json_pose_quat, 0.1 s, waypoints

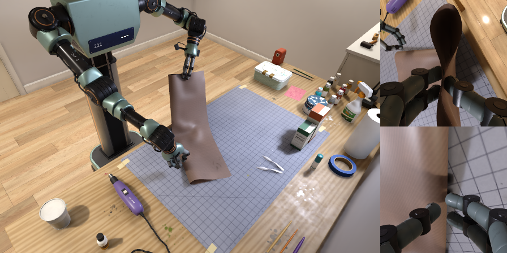R 639 -57 69, 0 40 -92, -37 -85 -37, 5, tips 0 -12 146, 12 10 147, -12 11 147. L 394 200 272, 27 -55 -79, -74 42 -53, 0, tips 0 8 147, 12 -7 148, -12 -7 148. Camera 1114 -515 916, -49 52 -70, 70 71 4
{"right": {"position": [0.639, -0.057, 0.069], "rotation": [0.201, -0.962, 0.183, 0.038], "gripper": 0.005, "thumb": [0.000, -0.012, 0.146], "index": [0.012, 0.010, 0.147], "middle": [-0.012, 0.011, 0.147]}, "left": {"position": [0.394, 0.200, 0.272], "rotation": [0.009, 0.434, -0.841, 0.322], "gripper": 0.000, "thumb": [0.000, 0.008, 0.147], "index": [0.012, -0.007, 0.148], "middle": [-0.012, -0.007, 0.148]}}

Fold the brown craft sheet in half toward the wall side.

{"right": {"position": [0.640, -0.055, 0.068], "rotation": [0.208, -0.960, 0.188, 0.030], "thumb": [0.000, -0.011, 0.146]}, "left": {"rotation": [0.004, 0.438, -0.840, 0.321], "thumb": [0.000, 0.002, 0.144], "index": [0.012, -0.001, 0.145], "middle": [-0.012, -0.001, 0.145]}}
